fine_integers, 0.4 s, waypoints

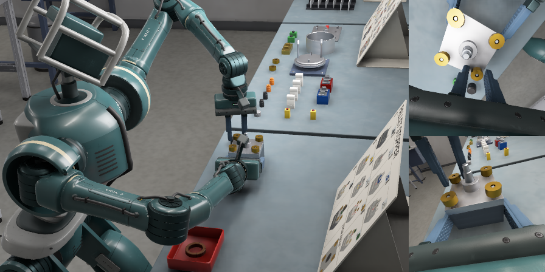R 398 218 27, -5 95 -30, 100 5 0, 84. L 364 277 72, 0 0 -100, -96 -29 0, 28. Base. Camera 798 -1342 943, -28 84 -46, 96 28 -7
39760,21801,2745,-13858,-14538,-10229,8388,36387,27743,7177,25193,-18751,-12,2825,0,0,0

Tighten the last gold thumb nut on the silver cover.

39747,21779,2763,-13846,-14534,-10285,7388,36364,27765,7162,25314,-18579,-7,25,0,-9,0
